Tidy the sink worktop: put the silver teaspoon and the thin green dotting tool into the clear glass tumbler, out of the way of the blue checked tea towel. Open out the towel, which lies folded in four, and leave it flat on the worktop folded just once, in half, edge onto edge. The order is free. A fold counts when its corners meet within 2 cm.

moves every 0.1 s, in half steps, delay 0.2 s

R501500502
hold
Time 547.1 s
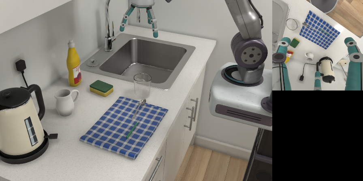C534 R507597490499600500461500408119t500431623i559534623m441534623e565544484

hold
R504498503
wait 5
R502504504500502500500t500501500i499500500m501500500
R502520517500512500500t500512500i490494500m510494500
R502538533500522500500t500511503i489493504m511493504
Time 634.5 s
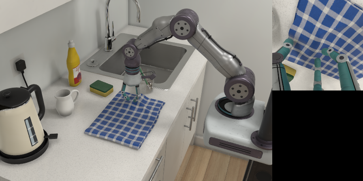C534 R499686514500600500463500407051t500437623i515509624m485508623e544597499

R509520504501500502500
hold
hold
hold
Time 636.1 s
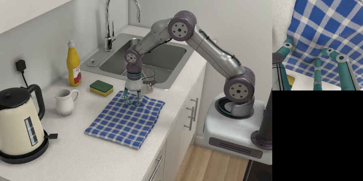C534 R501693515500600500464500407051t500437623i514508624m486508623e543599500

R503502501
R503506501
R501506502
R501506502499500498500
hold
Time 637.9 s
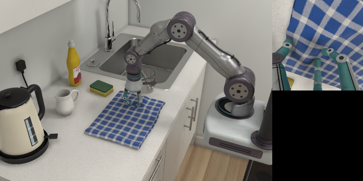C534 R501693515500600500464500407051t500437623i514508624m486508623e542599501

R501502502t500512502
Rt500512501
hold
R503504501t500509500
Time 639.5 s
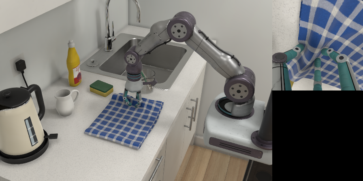C534 R501694515500600500464500407035t500461623i514508623m486508623e542600501

Rt500508500
Rt500508500
Rt500508500
Rt500508499
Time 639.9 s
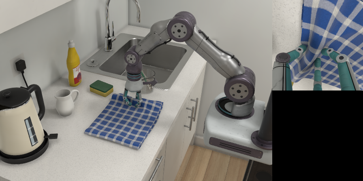C534 R501693515500600500463500407031t500466624i514508623m486508623e542599501

Rt500508499
Rt500508499
Rt500507499
hold
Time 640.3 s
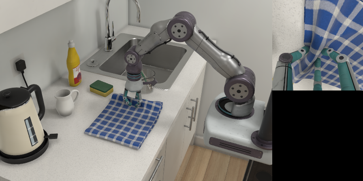C534 R501693515500600500463500407027t500473624i514508623m486508623e542599501

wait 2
R501500502
R501498502
R503496501
R503494501
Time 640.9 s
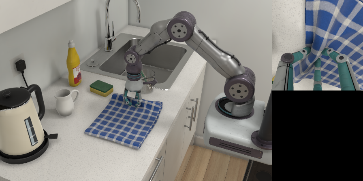C534 R501693515500600500464500407024t500476624i514508623m486508623e542599501

hold
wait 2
Rt500505500
hold
Rt500505500
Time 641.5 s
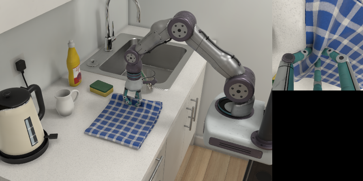C534 R501692515500600500464500407022t500479623i514508624m486508623e543599501

hold
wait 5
R503498501
R503496501
R503494501
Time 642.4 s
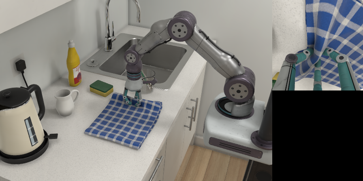C534 R501692515500600500464500407020t500482624i514508624m486508623e543599500

R501492502
hold
R503494501
hold
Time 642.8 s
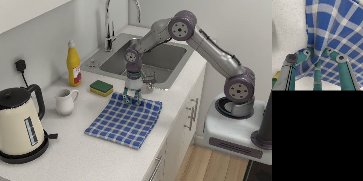C534 R500691515500600500464500407020t500483624i514508624m486508623e543598500

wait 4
R503496501
R503494501
R503494501
R501494502
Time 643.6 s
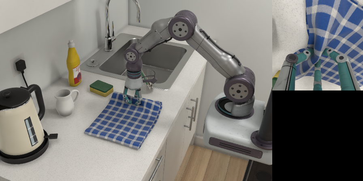C534 R501691515500600500464500407020t500483623i514508624m486508623e543598500

R501494502
R503494501
hold
hold
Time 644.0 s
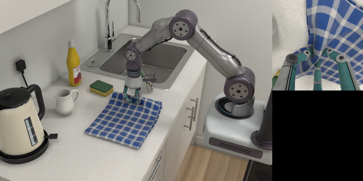C534 R500689515501600500464500407020t500483623i514508624m486508623e544597500

hold
Rt500496500
hold
hold
hold
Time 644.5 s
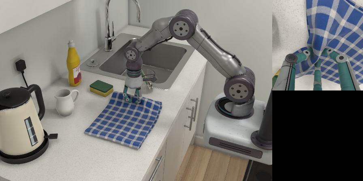C534 R501689515500600500464500407021t500480624i514508624m486508623e544597500

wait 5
Rt500497500
hold
hold
hold
hold
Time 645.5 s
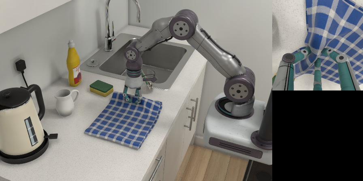C534 R501689515500600500464500407024t500477624i514508624m486508623e544597500

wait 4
R503494501
R503492501
R503492501
R501492502
R501492502
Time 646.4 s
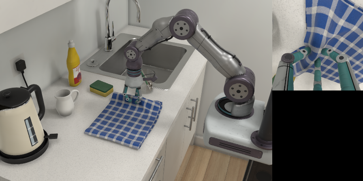C534 R501688515500600500464500407024t500476624i514508624m486508623e544597500

R503492501
hold
hold
hold
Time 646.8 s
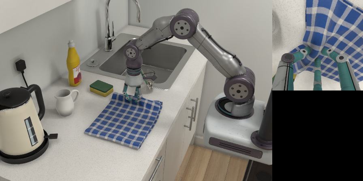C534 R500687515500600500464500407024t500476624i514508624m486508623e545596500

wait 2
R498484505499522498500
R495470512500544496500
R495476516498556492500
R495490521499560489500
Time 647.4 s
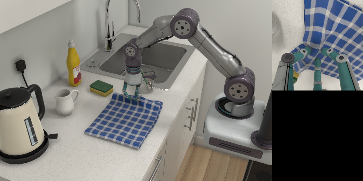C534 R500684516502600499450500414024t500476624i514508624m486508623e545596500

R494500523500564487500
R495502525500564487500
R494500523501562486500
R496500522502562487500
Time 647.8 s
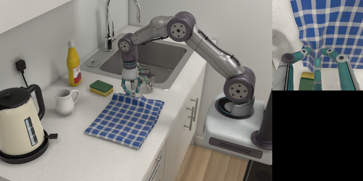C534 R499683520509600496420505440024t500476624i514508624m486508623e543600502

R496500522504562486500
R496500522505562484500
R496502522505562484500
R497502520506556486500
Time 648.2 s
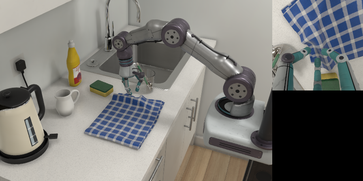C534 R497683525517598493403515482024t500476624i514508624m486508623e539608506

R499500512504534491500
hold
R503498501
hold
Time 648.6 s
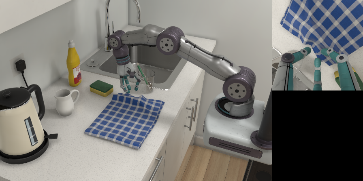C534 R496683528523597489404524514024t500476624i514508624m486508623e535617510

Rt500504501i497498500m497502500
hold
Rm497502500
Rt500505500i496498499m496502500
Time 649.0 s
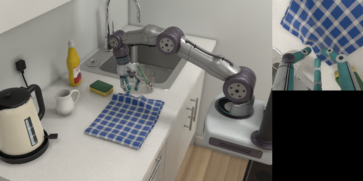C534 R496683528523597489404524514023t500478624i513508624m485509623e535617510

Rt500505500
Rt500506500
Rt500507499i499499500
hold
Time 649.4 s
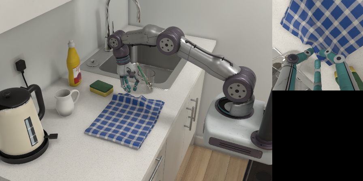C534 R496683528523597489404524514019t500484625i509505623m481511623e535617510

hold
hold
R501510511
R498522522
R497528524499500503500
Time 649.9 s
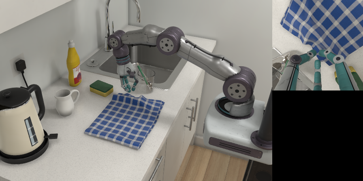C534 R496683528523597489404524514015t500490624i509505623m481511623e535618511

R498528522
R499526514
R499524507
R499520503
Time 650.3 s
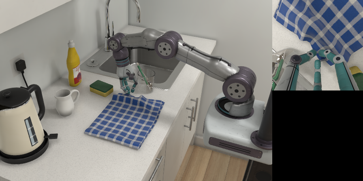C534 R496689532522597489404523514015t500490624i509505623m481511623e534623513

R500516500
R502510499
hold
hold
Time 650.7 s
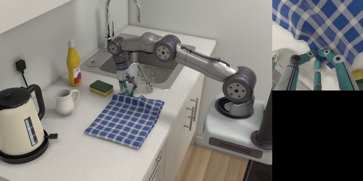C534 R495693533522597489404523514015t500490624i509505623m481511623e533627514

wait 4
R503500501
hold
hold
R499500503501498502500
R497500506500494504500
R493500508501490506500
R492500511499488507500
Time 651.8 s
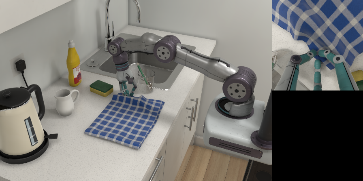C534 R495694533521597489403522513014t500490624i508505623m481511622e533627514

R492500511499488507500
R490500512502488508500
R490500510502488508500
R490500510502488508500
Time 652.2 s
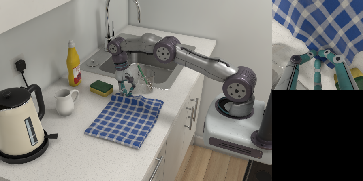C534 R493694535518598491402518505014t500490624i508505623m482511622e533628514

R492502511501488506500
R496502509501492506500
R498500505
R501500502501498502500
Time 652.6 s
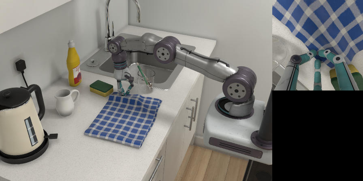C534 R490694537513599493401513497014t500490624i508505623m482511622e533629514

hold
hold
Ri503502500
hold
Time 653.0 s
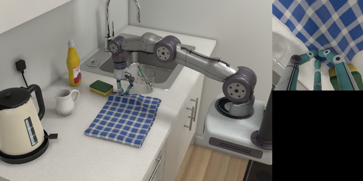C534 R489694537511599494401511495014t500490624i508505623m482511623e533628514

hold
Ri503502500
hold
Ri503502500
hold
Ri503502500
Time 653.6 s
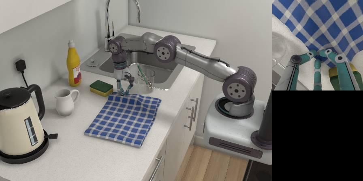C534 R489694537511599494401511495016t500490624i511506622m482511623e533628514

Ri504502500
hold
Ri504503501
Ri505503501
Ri505503501
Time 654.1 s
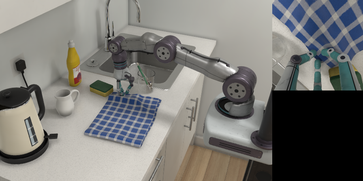C534 R489694537511599494401511495019t500490624i515508622m482511623e533628514

Ri505503501
Ri505503501
Rt500497499i505503501
Ri505503501
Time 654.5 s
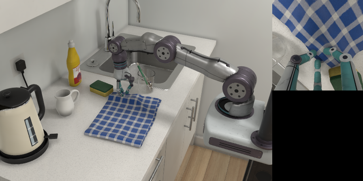C534 R489694537511599494401511495022t500490623i519511622m482511623e533628514

Rt500497499i505503500
Rt500496499i505503500
Rt500496499i505503500
Rt500495500i505503500
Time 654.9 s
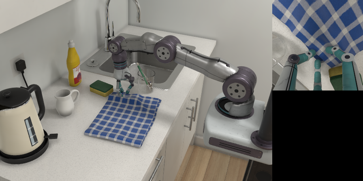C534 R489694537511599494401511495028t500487622i524514623m482511623e533628514

Rt500493501i505503500
Rt500493501i505503500
Rt500493501
Rt500493501
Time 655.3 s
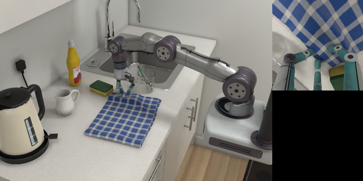C534 R489694537511599494401511495037t500480622i530517623m482511622e533628514

hold
hold
hold
hold
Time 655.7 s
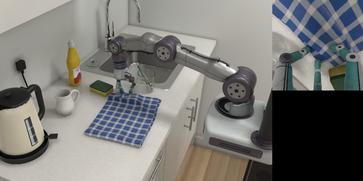C534 R489694537511599494401511495043t500473623i532518623m482511622e533628514

R501502502
hold
R503502501
hold
hold
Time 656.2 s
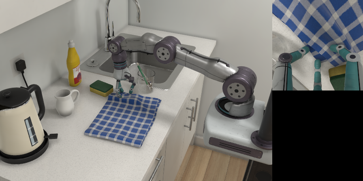C534 R489694537511599494401511495044t500472623i532519623m482510622e533629515

Ri507504500
hold
Ri507504500
Ri507504500
Ri507504500
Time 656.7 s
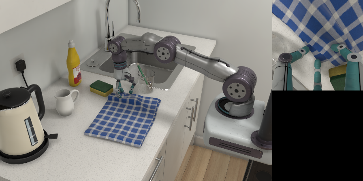C534 R489694537511599494401511495047t500472623i536521623m482510622e533628515

Ri506504500
Ri505503500
Ri504502500
Ri504502500
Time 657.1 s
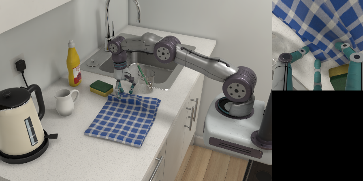C534 R489694537511599494401511495052t500472623i542524623m482510622e533628515

hold
Ri503502500
Ri503502500
hold
Ri503502500
hold
Ri503502500
hold
R503490501t500491500i479488499m483510501
R503472501502500504500i475486498m480511501
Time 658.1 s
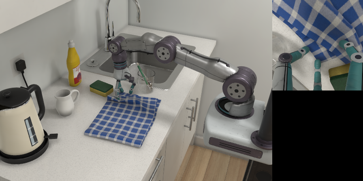C534 R489694537511599494401511495058t500472623i550529623m482510622e533628515

R505456497504500507500i482490498m485509500
R510450485504498507500i496498500m496502500
R514458467504496507500i502501501m502499500
R516472449505494509500
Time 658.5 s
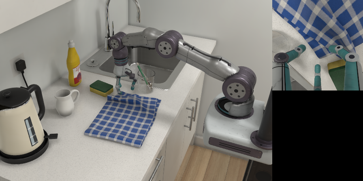C534 R489688537508600496400508495060t500464623i529517622m465520623e535622514

R516484441505494509500
R515488444504494507500i501501500
R513492461502494504500
R508496482
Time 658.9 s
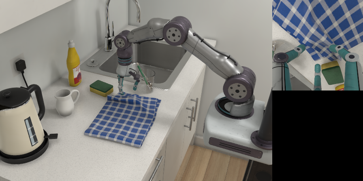C534 R492682525501600500400501490060t500463623i531518623m468519623e541603505

R504498498500500500500
hold
hold
hold
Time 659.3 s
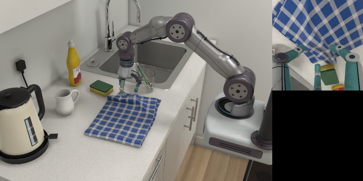C534 R493682523501600500401501489060t500463623i532518623m468519623e542601503

R501502497500522500500
R500506496500544500500
R499506494500554500500
R497506495500556500500
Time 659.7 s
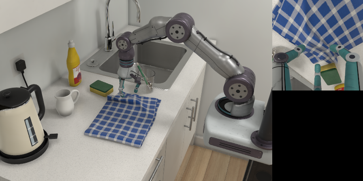C534 R493682522501600500400501505060t500463623i532518623m468519623e541602503

R497506495501556502500
R499506494501556502500
R500508496500554500500
R500512496500550500500
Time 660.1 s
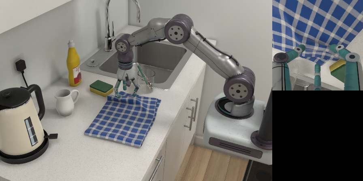C534 R491684520500600500410500544060t500463623i532518623m468519623e541602502

R499522498500534500500
R502528499500518500500
R502530499
R503526501
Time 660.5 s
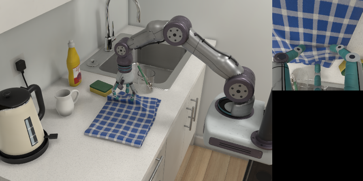C534 R491688520501600500424501566060t500463623i532518623m468519623e540604502

R503516501
hold
R503500501
hold
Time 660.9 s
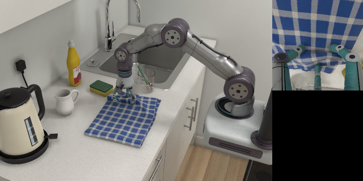C534 R491692519501600500425501567060t500463623i532518623m468519623e538606503

Rt500506500i495497500m505497500
Rt500512500i490494500m511494500
Rt500512500i490494500m511494500
Rt500503499i497498499m503498499
Rt500506498i493496498m507496498
